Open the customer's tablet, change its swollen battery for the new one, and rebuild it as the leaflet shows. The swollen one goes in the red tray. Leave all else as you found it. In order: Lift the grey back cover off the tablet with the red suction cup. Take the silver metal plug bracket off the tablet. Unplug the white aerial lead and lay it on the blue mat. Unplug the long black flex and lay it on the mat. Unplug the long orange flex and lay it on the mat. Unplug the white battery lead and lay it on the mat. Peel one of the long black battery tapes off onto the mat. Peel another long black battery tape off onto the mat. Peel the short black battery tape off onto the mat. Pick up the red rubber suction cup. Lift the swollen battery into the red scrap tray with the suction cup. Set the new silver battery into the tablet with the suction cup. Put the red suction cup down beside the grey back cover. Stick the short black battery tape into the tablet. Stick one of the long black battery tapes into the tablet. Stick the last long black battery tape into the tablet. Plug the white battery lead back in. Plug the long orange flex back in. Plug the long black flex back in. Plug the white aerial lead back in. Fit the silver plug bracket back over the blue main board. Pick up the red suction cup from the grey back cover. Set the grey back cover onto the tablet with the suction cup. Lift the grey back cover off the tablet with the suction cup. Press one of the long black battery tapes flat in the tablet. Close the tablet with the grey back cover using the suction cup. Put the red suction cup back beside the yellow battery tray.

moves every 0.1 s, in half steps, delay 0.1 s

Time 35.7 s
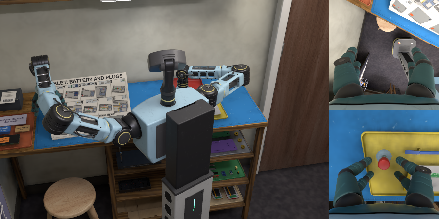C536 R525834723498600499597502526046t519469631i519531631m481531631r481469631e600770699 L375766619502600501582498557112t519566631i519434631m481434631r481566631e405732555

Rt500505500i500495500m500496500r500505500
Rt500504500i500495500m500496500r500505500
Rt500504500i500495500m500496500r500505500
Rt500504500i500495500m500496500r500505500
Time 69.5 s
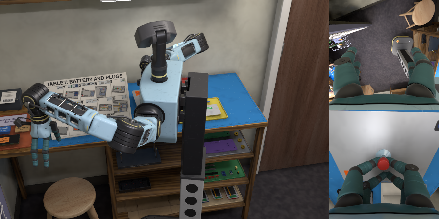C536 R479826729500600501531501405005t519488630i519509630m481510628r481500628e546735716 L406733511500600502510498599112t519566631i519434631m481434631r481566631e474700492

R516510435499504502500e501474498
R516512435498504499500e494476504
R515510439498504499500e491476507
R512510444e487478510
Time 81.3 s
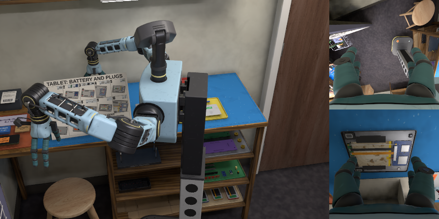C536 R402816748499600499597501523098t519443631i519558632m481558632r481442632e478743731 L406733511500600502510498599112t519566631i519434631m481434631r481566631e475700492

R523532503t500511499i500490499m500490499r500510499
R524536504t500512497i500490500m500490500r500511500
R524536504t500512491i500489495m500490496r500511495
R524538504t500518483i500489489m500489490r500512489
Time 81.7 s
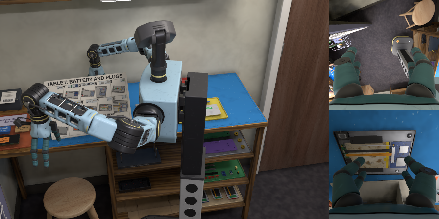C536 R405821748499600499597501523076t519456629i519548631m481548631r481453631e480744732 L406733511500600502510498599112t519566631i519434631m481434631r481566631e475700492

R523536503501500503500t500515484i500484482m500486484r500517482
R524536504t500511488i500486484m500485484r500514484
R524536506t500508493i500489488m500488487r500511488
R524534506t500508497i500491493m500491491r500508493
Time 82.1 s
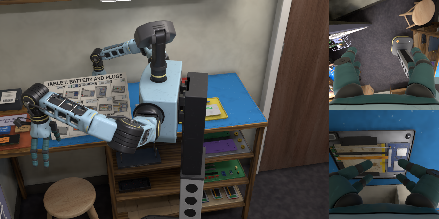C536 R409828749498600499597502523038t519474611i519529613m481529614r481472613e482745732 L406733511500600502510498599112t519566631i519434631m481434631r481566631e475700492

R522532505i500491496m500492495r500508496
R518526503t500505500i500491498m500491498r500508498
R514520502t500505497i500496497m500495497r500504497
R509512499t500502499i500497499m500496499r500504499
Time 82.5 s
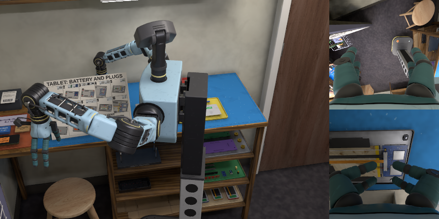C536 R412833750498600499597502523021t519482609i519520609m481520609r481480609e483746732 L406733511500600502510498599112t519566631i519434631m481434631r481566631e474700492

Rt500504498i500494497m500494497r500506497
Rt500499501i500500501m500500501r500500501
Ri500500501m500500501r500500501
hold
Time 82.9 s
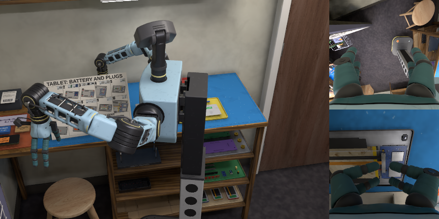C536 R413833750498600499597502523019t519483609i519518609m481518609r481482609e483746732 L406733511500600502510498599112t519566631i519434631m481434631r481566631e474700492

hold
R501502498t500501500i500499500m500499500r500501500e492496499
R501508498t500503498i500495497m500495497r500505497
R500514500500498500500t500502500i500497500m500497500r500503500
R503518499t500504498i500493497m500493497r500507497
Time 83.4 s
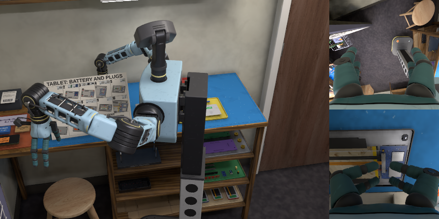C536 R412834750498600499597502523015t519484608i519516608m481516608r481484608e482746732 L406733511500600502510498599112t519566631i519434631m481434631r481566631e475700492

R503520499t500499501i500501501m500501501r500499501
R501520498t500503499i500495498m500495498r500505498
R501520498t500499502i500502502m500502502r500498502
R501518498
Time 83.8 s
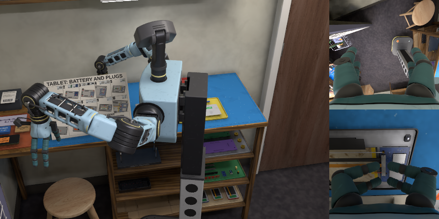C536 R412838750499600499597502524010t519486608i519512607m481512607r481488607e481747731 L406733511500600502510498599112t519566631i519434631m481434631r481566631e475700492

R503514499
R501512498
hold
hold
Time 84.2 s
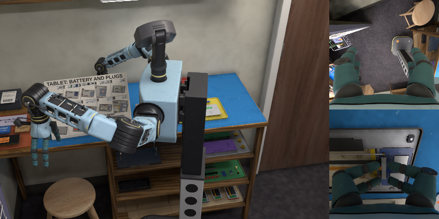C536 R412841750499600499597502524013t519485609i519515609m481515609r481485609e480748731 L406733511500600502510498599112t519566631i519434631m481434631r481566631e475700492

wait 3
R503500499
R503502499
R503504499
hold
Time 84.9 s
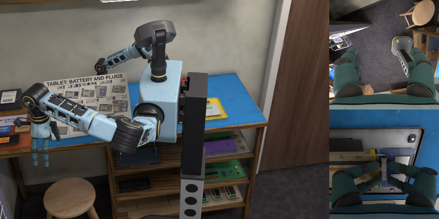C536 R412841750499600499597502524013t519485609i519515609m481515609r481485609e479748731 L406733511500600502510498599112t519566631i519434631m481434631r481566631e475700492

R503504499
hold
R503504499
hold
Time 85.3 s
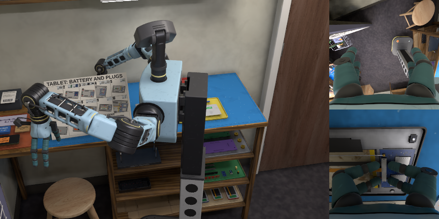C536 R412842750498600499597502524013t519485609i519515609m481515609r481486609e479749731 L406733511500600502510498599112t519566631i519434631m481434631r481566631e475700492

R503504499
R503498499
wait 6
R500500500
hold
R501502498
R503502499
hold
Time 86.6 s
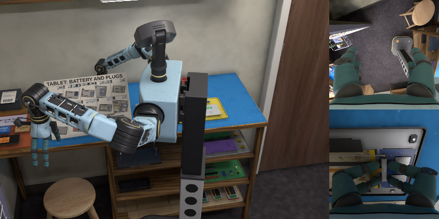C536 R412842750498600499597502524013t519485609i519515609m481515609r481485609e479749731 L406733511500600502510498599112t519566631i519434631m481434631r481566631e475700492

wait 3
Rr500499501
hold
hold
Rt500505500i500495500m500495500r500504500
Rr500505500
R503500499t500505500i500495500m500495500
Rt500505500i500495500m500495500r500505500
Rt500505500i500495500m500495500r500504500
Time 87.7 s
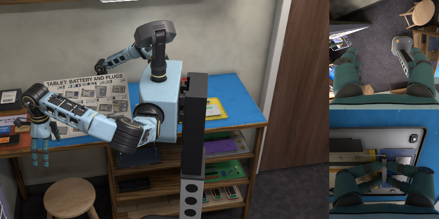C536 R412842750499600499597502524003t519490609i519510609m481510609r481490608e479749731 L406733511500600502510498599112t519566631i519434631m481434631r481566631e475700492

Rt500505500i500495500m500495500r500504500
Rt500500499i500499499m500499499r500500501
R503502499t500501498i500497497m500497497r500502498
Rt500503497i500495496m500496496r500504496
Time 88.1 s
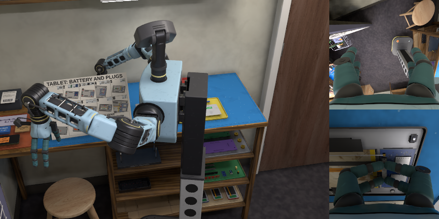C536 R412842750499600499597502524000t519492609i519507609m481508609r481492609e479749731 L406733511500600502510498599112t519566631i519434631m481434631r481566631e475700492

hold
Rm500495497
hold
hold
Ri500494496m500494496r500506497
Rt500506496i500491493m500491493r500509494
Rt500507494i500489491m500489491r500511492
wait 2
R503498499i500489491
R503496499
hold
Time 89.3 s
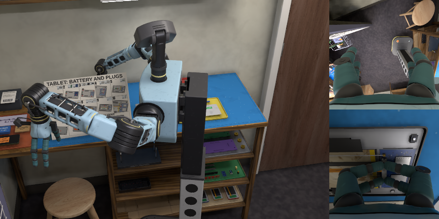C536 R412842750499600499597501524000t519493608i519506608m481506608r481493608e479749731 L406733511500600502510498599112t519566631i519434631m481434631r481566631e475700492

R502494501
R500494500
R500492500
hold
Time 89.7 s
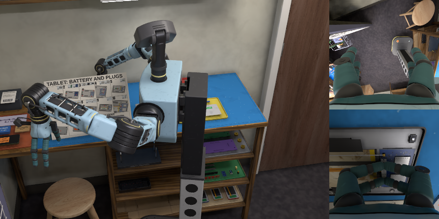C536 R412841750499600499597502524000t519495607i519505608m481506608r481494608e479749731 L406733511500600502510498599112t519566631i519434631m481434631r481566631e475700492

R503494499t500506497r500510493
R503494499
R503494499
R501494498i500490492m500490492
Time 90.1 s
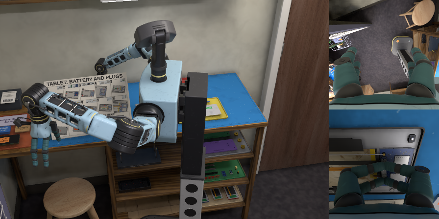C536 R412840750499600499597502524000t519495607i519506608m481506608r481494608e480748731 L406733511500600502510498599112t519566631i519434631m481434631r481566631e475700492

hold
hold
hold
R503492499
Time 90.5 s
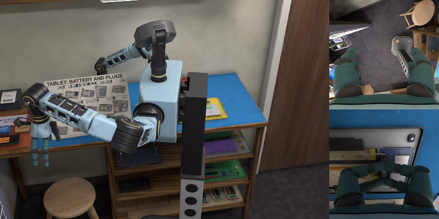C536 R412840750499600499597502524000t519495607i519506608m481505608r481494608e480748731 L406733511500600502510498599112t519566631i519434631m481434631r481566631e475700492

R503484499
R507480499
R510478498
R516482498
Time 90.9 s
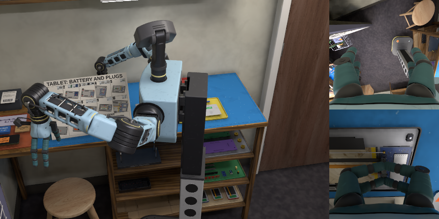C536 R413838750498600499597502524000t519495607i519506608m481505608r481494608e482747732 L406733511500600502510498599112t519566631i519434631m481434631r481566631e475700492

R521488496
R528494494
R531496493
R535498493
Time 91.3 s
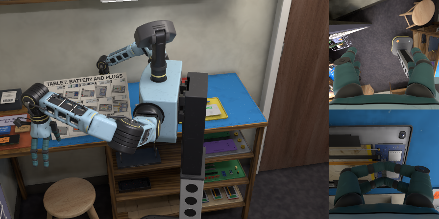C536 R417836749498600500597502524000t519495607i519506608m481505608r481494608e486745733 L406733511500600502510498599112t519566631i519434631m481434631r481566631e475700492

R535498493
R535498493
R535498493
R534498492
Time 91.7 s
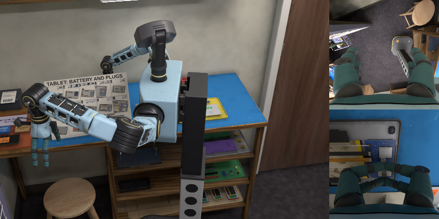C536 R422836748498600500597502524000t519495607i519506608m481505608r481494608e491744734 L406733511500600502510498599112t519566631i519434631m481434631r481566631e474700492

R535498493
R534500492
R535500493
R535500493
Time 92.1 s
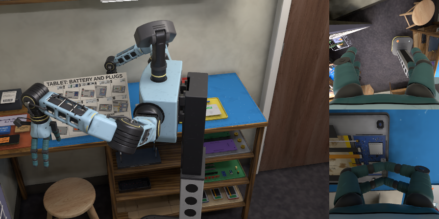C536 R427836747498600500597502524000t519495607i519506608m481505608r481494608e495742734 L406733511500600502510498599112t519566631i519434631m481434631r481566631e474700492

R535498493
R535498493
R535498493
R535500493
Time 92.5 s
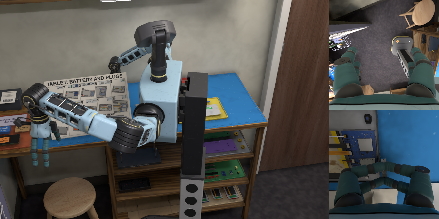C536 R433836746498600500597502524000t519495607i519506608m481505608r481494608e500740735 L406733511500600502510498599112t519566631i519434631m481434631r481566631e474700492

R534500492
R534500492
R534502492
R531506493
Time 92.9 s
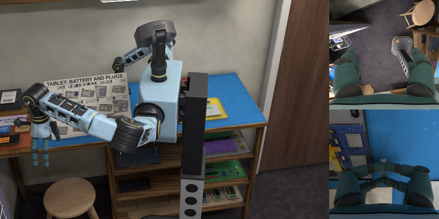C536 R438836745498600499597502524000t519495607i519506608m481505608r481494608e504739735 L406733511500600502510498599112t519566631i519434631m481434631r481566631e474700492

R528512494
R524514495
R521516496
R519516497
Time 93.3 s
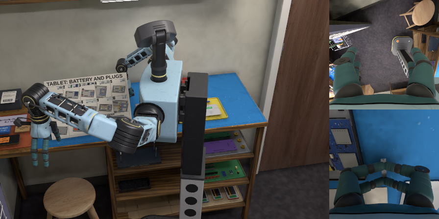C536 R442839744498600499597502524000t519495607i519506608m481505608r481494608e506738734 L406733511500600502510498599112t519566631i519434631m481434631r481566631e474700492

R515514500
R511508500
hold
R503500499
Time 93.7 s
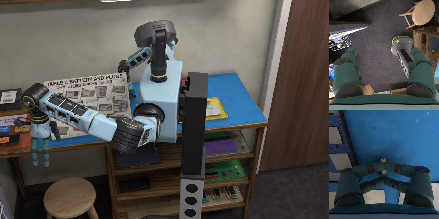C536 R444840744499600499597502524000t519495607i519506608m481505608r481494608e506738734 L406733511500600502510498599112t519566631i519434631m481434631r481566631e474700492

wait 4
R503500499
R503502499
R503504499
R500504500
R500504500
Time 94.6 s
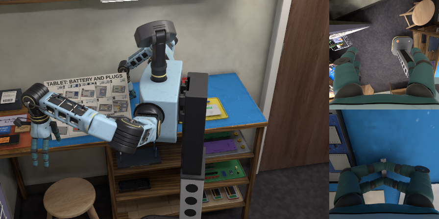C536 R444841744499600499597502524000t519495607i519506608m481505608r481494608e506738734 L406733511500600502510498599112t519566631i519434631m481434631r481566631e474700492

R501504498
R503504499
R503504499
R503504499
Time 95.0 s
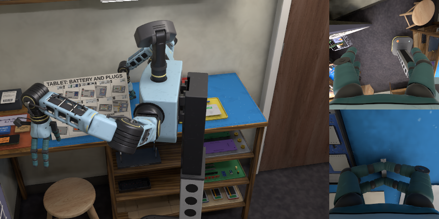C536 R444842744499600499597502524000t519495607i519506608m481505608r481494608e505738734 L406733511500600502510498599112t519566631i519434631m481434631r481566631e474700492

hold
R503504499
hold
R502504501
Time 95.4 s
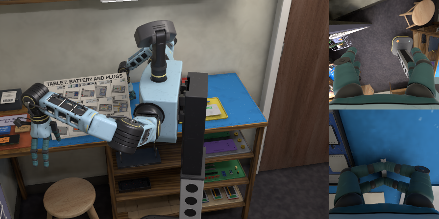C536 R444843744499600499597502524000t519495607i519506608m481505608r481494608e505739734 L406733511500600502510498599112t519566631i519434631m481434631r481566631e474700492

hold
R500504500
R501504498
R501504498
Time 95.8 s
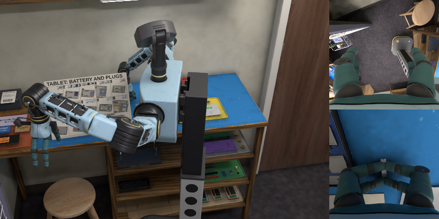C536 R444843744498600499597502524000t519495607i519506608m481505608r481494608e505739734 L406733511500600502510498599112t519566631i519434631m481434631r481566631e474700492

R503498499
hold
hold
hold
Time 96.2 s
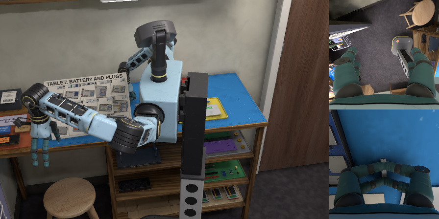C536 R444843744499600499597502524000t519495607i519506608m481505608r481494608e505739734 L406733511500600502510498599112t519566631i519434631m481434631r481566631e474700492

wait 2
Rt500505497i500491493m500492494r500509493
Rt500499499i500497497m500498497r500502497
Rt500493501i500506500m500507500r500494500
Rt500490502i500509501m500510501r500491501
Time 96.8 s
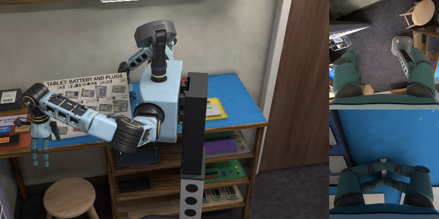C536 R444843744499600499597502524000t519493607i519507608m481506607r481492608e505739734 L406733511500600502510498599112t519566631i519434631m481434631r481566631e474700492

R501500498r500491501
Rt500494502r500493501
Rt500495502
Rr500497500
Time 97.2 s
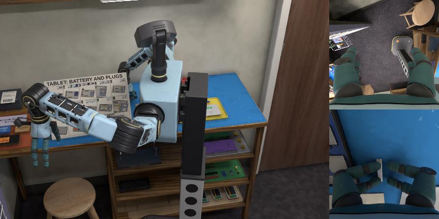C536 R444843744498600499597502524012t519486608i519514609m481514609r481484609e505739734 L406733511500600502510498599112t519566631i519434631m481434631r481566631e474700492

Rt500496502i500501500
Rr500499500
Rt500497503r500502500
Rt500497502r500501500
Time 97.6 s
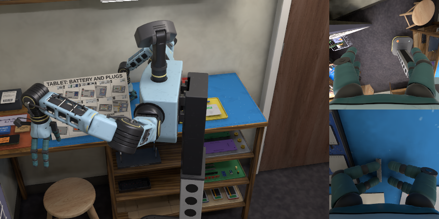C536 R444843744498600500597502524015t519484608i519515609m481515609r481482609e505739734 L406733511500600502510498599112t519566631i519434631m481434631r481566631e474700492

Rt500502499i500496498m500497498r500504498
Rt500504497i500495497m500496498
hold
R502492501t500503499r500503499
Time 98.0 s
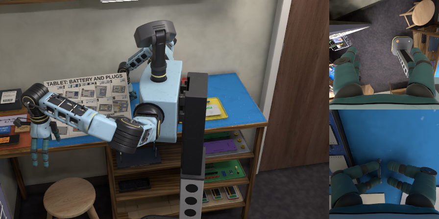C536 R444843744499600499597502524010t519485608i519512607m481512607r481485608e505739734 L406733511500600502510498599112t519566631i519434631m481434631r481566631e474700492

R500486500t500499502i500504502m500503502r500499502
R500480500
R503502499
hold
